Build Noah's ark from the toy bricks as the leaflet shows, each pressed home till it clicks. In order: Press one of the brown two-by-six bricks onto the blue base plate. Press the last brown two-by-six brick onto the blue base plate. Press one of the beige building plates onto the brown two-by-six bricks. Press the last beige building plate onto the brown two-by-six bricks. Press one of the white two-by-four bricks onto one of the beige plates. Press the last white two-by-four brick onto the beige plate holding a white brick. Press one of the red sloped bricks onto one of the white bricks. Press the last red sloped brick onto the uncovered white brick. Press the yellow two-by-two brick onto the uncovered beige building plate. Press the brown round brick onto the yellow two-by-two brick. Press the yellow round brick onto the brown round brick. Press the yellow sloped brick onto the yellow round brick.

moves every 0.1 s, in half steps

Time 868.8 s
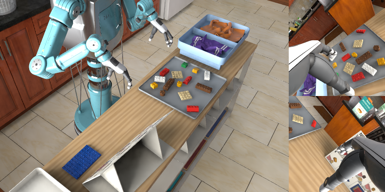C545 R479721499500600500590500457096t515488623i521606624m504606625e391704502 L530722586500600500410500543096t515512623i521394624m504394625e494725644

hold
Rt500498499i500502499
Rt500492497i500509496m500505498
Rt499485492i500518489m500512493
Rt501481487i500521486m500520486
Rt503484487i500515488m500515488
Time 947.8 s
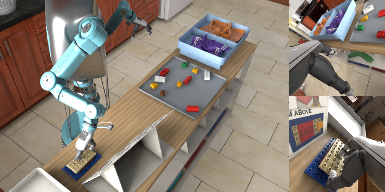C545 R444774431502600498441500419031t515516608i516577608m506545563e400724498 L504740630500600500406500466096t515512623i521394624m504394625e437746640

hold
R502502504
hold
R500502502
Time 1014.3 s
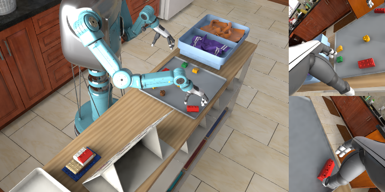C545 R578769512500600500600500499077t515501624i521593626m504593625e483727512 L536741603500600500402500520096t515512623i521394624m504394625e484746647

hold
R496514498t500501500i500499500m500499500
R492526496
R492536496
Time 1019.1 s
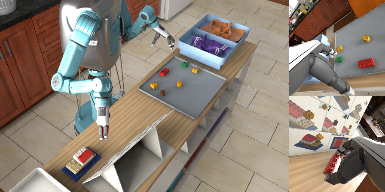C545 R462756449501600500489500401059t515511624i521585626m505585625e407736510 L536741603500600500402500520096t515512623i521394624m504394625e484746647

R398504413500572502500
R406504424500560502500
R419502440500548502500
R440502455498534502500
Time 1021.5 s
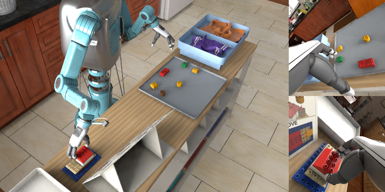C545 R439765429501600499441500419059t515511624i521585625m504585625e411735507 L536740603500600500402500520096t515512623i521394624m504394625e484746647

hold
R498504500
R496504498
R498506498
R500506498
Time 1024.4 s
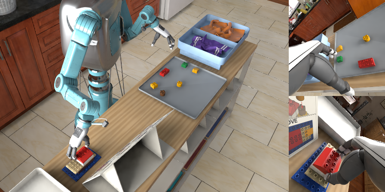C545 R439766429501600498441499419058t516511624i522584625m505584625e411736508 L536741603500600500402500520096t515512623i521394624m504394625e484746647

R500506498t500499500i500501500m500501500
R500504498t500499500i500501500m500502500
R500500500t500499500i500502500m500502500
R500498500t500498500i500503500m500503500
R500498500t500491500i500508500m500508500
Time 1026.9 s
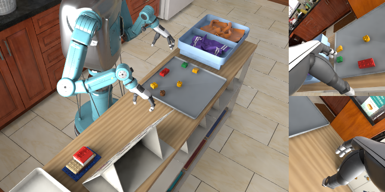C545 R510759500500600499593500464077t515501624i522593625m505593625e418732499 L536740603500600500402500520096t515512623i521394624m504394625e484746646

R552518624502424500500
R546520628502424498500
R540524632502428498500
R533526635502432500500
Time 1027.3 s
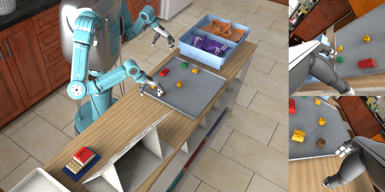C545 R519763526500600499599500517077t515501624i522593625m505593625e431734497 L536740603500600500402500520096t515512623i521394624m504394625e484746646

R527526635502434500500
R522522619502444500500
R517516599502458500500
R514512573502470500500
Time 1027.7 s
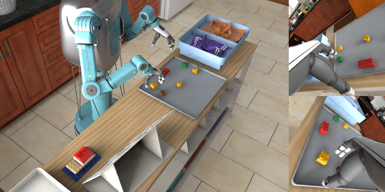C545 R524768551499600500584501554077t515501624i522593625m505593625e444738502 L536741603500600500402500520096t515512623i521394624m504394625e484746646

R510508550502480498500
R505504526
hold
R500500500500500500500
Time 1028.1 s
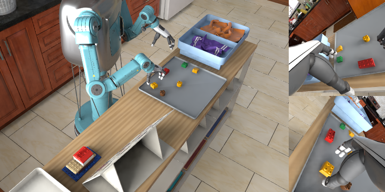C545 R525769557500600500579500561077t515501624i522593625m505593625e448739505 L536740603500600500402500520096t515512623i521394624m504394625e484746646

hold
hold
R500512496t500508500i500494500m500494500
R500522494t500514500i500489500m500489500
R500530494t500514500i500488500m500488500
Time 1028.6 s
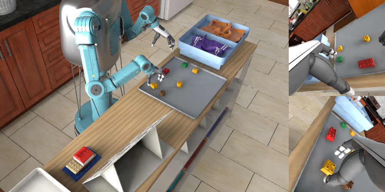C545 R525772557500600500579500561060t515510624i521585625m505585625e447739505 L536741603500600500402500520096t515512623i521394624m504394625e484746646

R500530496t500501500i500493500e488506509
R500524498t500507500i499496500m500498500
R500516500t500500501i500498500m500499500
R500508502t500504500i500496500m500496500
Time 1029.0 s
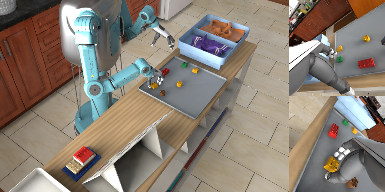C545 R525776556500600500579500561050t515515625i521579625m505580625e445740506 L536740603500600500402500520096t515512623i521394624m504394625e484746646

Rt500505500i500495500m500497500
R500502500t501518497i500488498m500494499
Rt500502500i500498500m500499500
Rt500496500i500503500
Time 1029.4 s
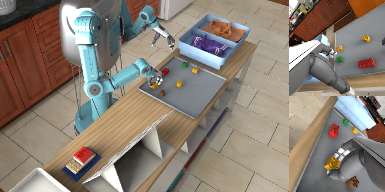C545 R525777556500600500579500561035t516523624i521572625m505576625e445740506 L536741603500600500402500520096t515512623i521394624m504394625e484746646

Rt499495501i500502501m499496501
Rt500498500i500501500
Rm500495500
Rt500499500i500501500m500494500
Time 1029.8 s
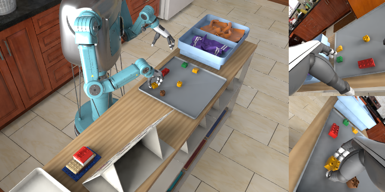C545 R525777556500600500579500561038t515519624i521574625m504571625e445740506 L536741603500600500402500520096t515512623i521394624m504394625e484746647

Rm500495500
Rm500495500
Rm500494500
Rm500494500
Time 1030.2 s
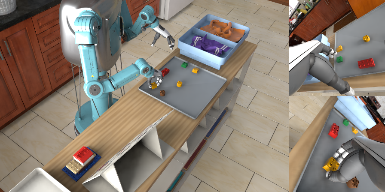C545 R525777556500600500579500561036t515519624i521575625m504564626e445740506 L536741603500600500402500520096t515512623i521394624m504394625e484746647

Rm500494500
Rm500494500
Rt500504500i500498500m500499499
Rt500509499i500496500m500499499
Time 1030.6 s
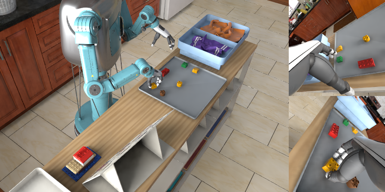C545 R525777556500600500579500561034t515518624i521574625m504561626e445740506 L536741603500600500402500520096t515512623i521394624m504394625e484746646

Rt501514498i500493499m500499498
Rt500511498m500496498
Rt500509498i500495499m501492497
Rt499508499m501490497
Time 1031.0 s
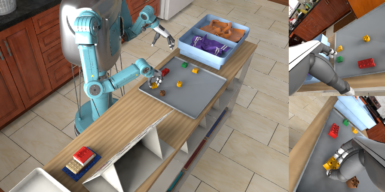C545 R525777556500600500579500561028t516523624i521568624m504563626e445740506 L536741603500600500402500520096t515512623i521394624m504394625e484746646

hold
hold
hold
hold
hold
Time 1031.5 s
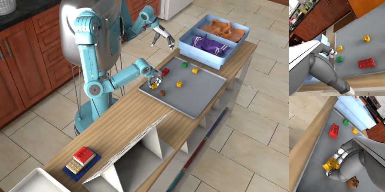C545 R525777556500600500579500561028t516522624i521567624m504562626e445740506 L536741603500600500402500520096t515512623i521394624m504394625e484746646

R500490498
R498478498
R496458492
R489446483
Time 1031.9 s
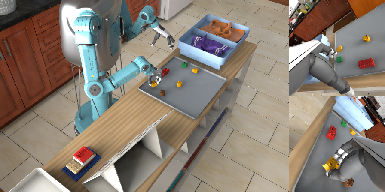C545 R524771555500600500579500561028t516522624i521567624m504562626e446739505 L536741603500600500402500520096t515512623i521394624m504394625e484746646

R471450447t498510498
R454464414
R441474391e418432422
R436480385e408416424
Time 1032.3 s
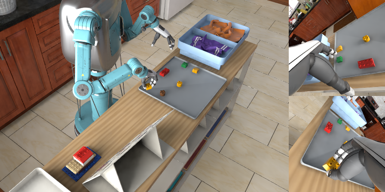C545 R514763537501600500579499561028t516522624i521567624m504563626e436730492 L536741603500600500402500520096t515512623i521394624m504394625e484746646

R434484383e405402433
R434486383500500502500e407398448
R434484383500506502500e407414474
R436482385500512500500e406450507
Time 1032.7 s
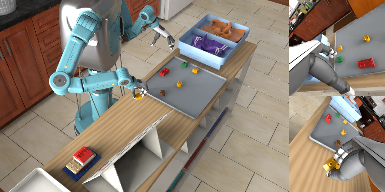C545 R501760513500600501581499559028t516522624i521567624m504563626e415710481 L536741603500600500402500520096t515512623i521394624m504394625e484746646

R434486385500524500500e408488537
R432488381498534502500
R428490379498540504500
R426492379498544502500
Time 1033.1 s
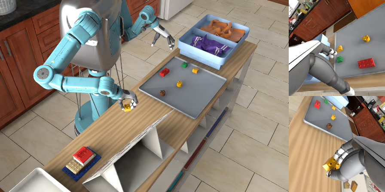C545 R487756488501600501592499539028t516522624i521567624m504563626e398709490 L536741603500600500402500520096t515512623i521394624m504394625e484746646

R424496382500546502500
R422496384500548502500
R420496386500550502500
R418498386500550502500
